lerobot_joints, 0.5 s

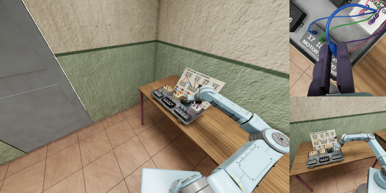R joints 66 84 103 108 101 -92 72, 625 -172 211, 57 -5 -82, -3 -100 4, 9. Torso joints 581. Base. Camera 25 189 738, 76 5 -65, 6 -100 0
{"j1.pos": 66.0, "j2.pos": 84.0, "j3.pos": 103.0, "j4.pos": 107.6, "j5.pos": 101.3, "j6.pos": -91.9, "j7.pos": 72.0, "grip.pos": 12, "t1.pos": 581.2, "forward.pos": 0.0, "left.pos": 0.0, "turn_left.pos": 0.0}

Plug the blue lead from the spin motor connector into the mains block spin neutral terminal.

{"j1.pos": 57.7, "j2.pos": 85.0, "j3.pos": 98.8, "j4.pos": 112.5, "j5.pos": 77.1, "j6.pos": -94.8, "j7.pos": 99.2, "grip.pos": 0, "t1.pos": 584.0, "forward.pos": 0.0, "left.pos": 0.0, "turn_left.pos": 0.0}
